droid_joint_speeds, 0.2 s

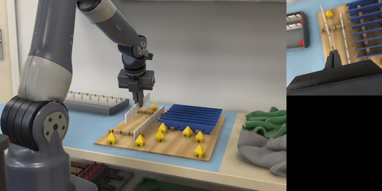R joints 13 22 101 13 34 -28, 520 -74 877, 42 4 -91, 10 -100 0, 3. Torso joints 382. Base. Camera -534 -448 1171, 92 31 -23, 33 -94 2

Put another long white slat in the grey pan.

[-0.17, 0.09, -0.10, 0.23, 0.05, -0.48, 1.00, 0.000, 0.000, 0.000, 0.00]
